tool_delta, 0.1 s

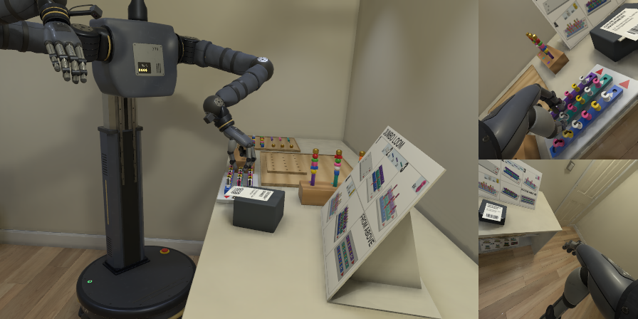R -395 59 881, 0 100 0, 59 0 -81, 96, tips 15 -30 113, 21 123 113, 4 124 114, -13 124 110, -29 118 91. L 17 341 1172, 0 100 0, -97 0 26, 18, tips 15 -30 124, 24 -63 125, 6 -63 125, -10 -40 66, -21 -39 60. Base. Camera 410, 1 26 97, 100 -4 0

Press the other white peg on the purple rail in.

R500500500t500500500i500500500m500499500r500500500l500501499 L500501507500500500501t500500500i500500500m500499500r500500500l500500500 B500500500
